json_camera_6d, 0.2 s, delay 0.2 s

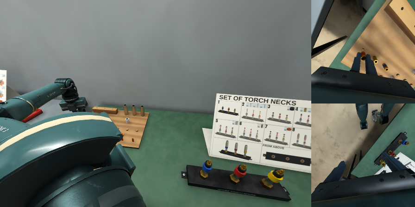R 326 155 30, 0 85 53, -64 -40 65, 110. L -448 83 639, 0 85 53, 95 -16 26, 15. Base. Head 50 32. Camera 488, 0 -85 -53
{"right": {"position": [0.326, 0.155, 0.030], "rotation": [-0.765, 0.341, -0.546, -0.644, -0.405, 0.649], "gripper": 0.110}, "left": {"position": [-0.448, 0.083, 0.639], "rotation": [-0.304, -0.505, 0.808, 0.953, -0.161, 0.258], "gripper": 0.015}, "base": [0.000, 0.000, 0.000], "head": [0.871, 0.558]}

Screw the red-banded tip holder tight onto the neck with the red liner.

{"right": {"position": [0.326, 0.155, 0.030], "rotation": [-0.765, 0.341, -0.546, -0.644, -0.405, 0.649], "gripper": 0.110}, "left": {"position": [-0.448, 0.077, 0.636], "rotation": [-0.304, -0.504, 0.808, 0.953, -0.160, 0.258], "gripper": 0.007}, "base": [0.000, 0.000, 0.000], "head": [0.870, 0.558]}
